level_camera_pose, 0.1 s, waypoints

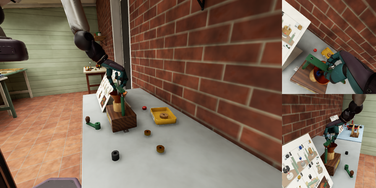R -117 150 605, 4 100 3, 92 -5 40, 19, tips 15 30 124, 24 63 125, 7 64 125, -10 43 56, -22 41 51. Base. Camera 348, 0 31 95, 100 2 0
R471537401504600503592495540019t500500500i500500500m500500500r500500500l500500500 B500500500

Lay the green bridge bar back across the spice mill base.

R471543401504600503592495540004t502514496i499493498m499492497 B500501500
